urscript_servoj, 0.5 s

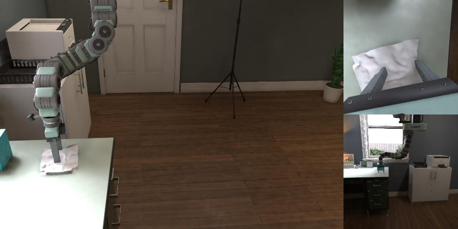R joints -6 6 31 22 61 -35 -97, 555 -172 763, 0 1 -100, -99 -17 0, 78. Torso joints 302. Base. Camera 1656 231 1565, -87 6 -49, 5 100 2
servoj([-0.1133, 0.0976, 0.5338, 0.3753, 1.0560, -0.6099, -1.6866])
rq_move(73)
set_torso([0.302])
set_base([0.000, 0.000, 0.0000])

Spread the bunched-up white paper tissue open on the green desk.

servoj([-0.1150, 0.0965, 0.5330, 0.3747, 1.0539, -0.6084, -1.6871])
rq_move(37)
